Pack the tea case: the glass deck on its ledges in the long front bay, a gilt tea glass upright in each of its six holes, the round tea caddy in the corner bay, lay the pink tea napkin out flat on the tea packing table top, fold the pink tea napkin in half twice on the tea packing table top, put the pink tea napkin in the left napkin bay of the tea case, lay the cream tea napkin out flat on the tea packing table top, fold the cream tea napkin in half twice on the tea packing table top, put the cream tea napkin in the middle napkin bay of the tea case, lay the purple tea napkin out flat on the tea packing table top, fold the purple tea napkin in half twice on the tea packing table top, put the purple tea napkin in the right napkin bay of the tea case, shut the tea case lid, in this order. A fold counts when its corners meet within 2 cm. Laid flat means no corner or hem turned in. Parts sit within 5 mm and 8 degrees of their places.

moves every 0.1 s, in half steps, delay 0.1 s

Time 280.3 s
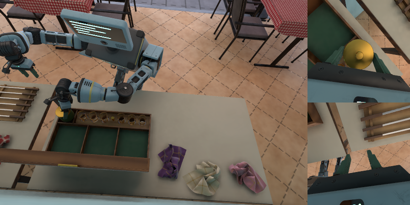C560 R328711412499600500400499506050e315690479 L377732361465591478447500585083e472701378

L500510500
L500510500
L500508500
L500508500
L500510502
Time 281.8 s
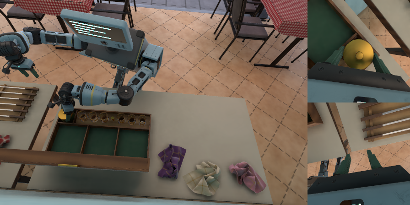C560 R328711412499600500400499506050e315690479 L377741361465591478447500585083e473706377

L500508500
L500508500
L500506502e500496500
L502508500
L500498500
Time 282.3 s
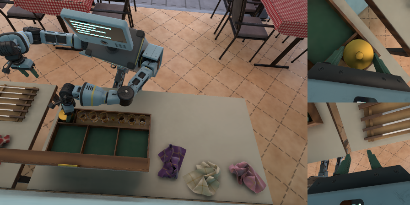C560 R328711412499600500400499506050e315690479 L378742361464591477447500585083e473706377

hold
hold
hold
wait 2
L500500500500500500515
hold
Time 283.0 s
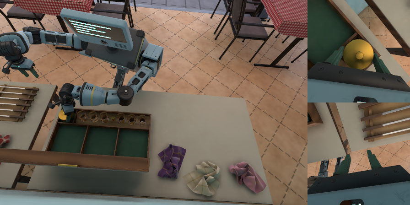C560 R328711412499600500400499506050e315690480 L377742361465591478447500585083e473706377

hold
hold
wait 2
L500492502
L500480500
L500460500
